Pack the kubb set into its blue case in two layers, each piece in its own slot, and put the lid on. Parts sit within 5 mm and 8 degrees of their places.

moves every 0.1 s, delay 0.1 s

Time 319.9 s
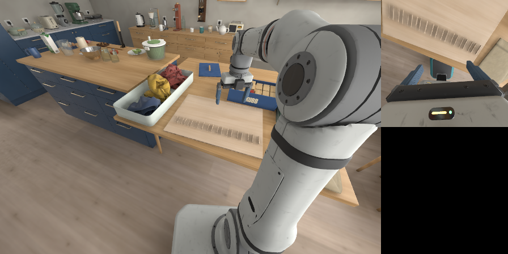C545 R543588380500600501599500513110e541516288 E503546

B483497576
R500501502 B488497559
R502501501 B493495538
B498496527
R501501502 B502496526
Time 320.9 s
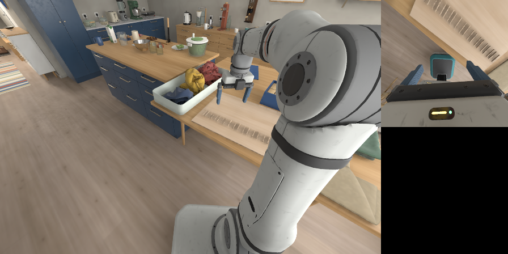C545 R544588380500600500599500512110e541516288 E503546

R499500500500499500500 B522501601
R499500500 B524502611
R499500500 B526504620
B527506623
B527508623
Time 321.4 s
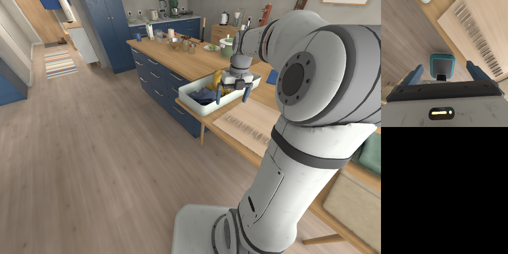C545 R543588380500600500599500513110e541516288 E503546

B526508619
B525511609
B527516590
B522513577
B519514565
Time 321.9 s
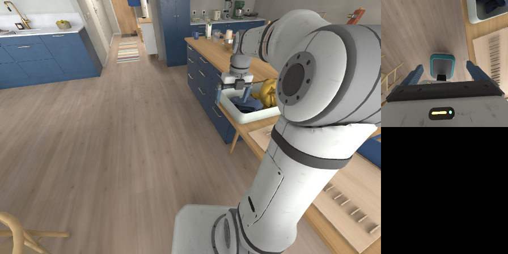C546 R544588380500600500599500513110e542516287 E503546

B517518546
R497502504 B512519537
R503499498 B507519528
B504521511
R499501501500501500500 B499522502
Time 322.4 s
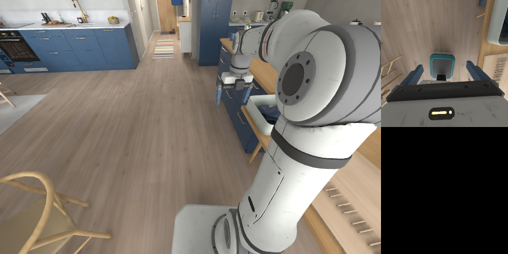C545 R544588380500600501599500513110e541516289 E503546

R501500499 B498522500
B502522500
B506522501
B511522496
B516521492
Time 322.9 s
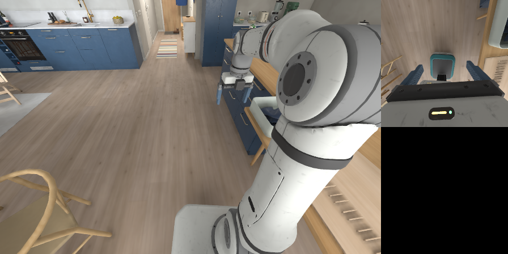C545 R544588380500600501599500512110e541516288 E503546

B522521490
R500501502 B526521488
B529520488
B533520488
B537520488
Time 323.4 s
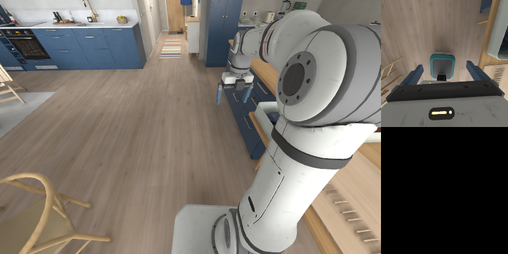C545 R544588380500600501599500512110e541516288 E503546

B541519488
B544518488
B546518488
B548517489
B551517490
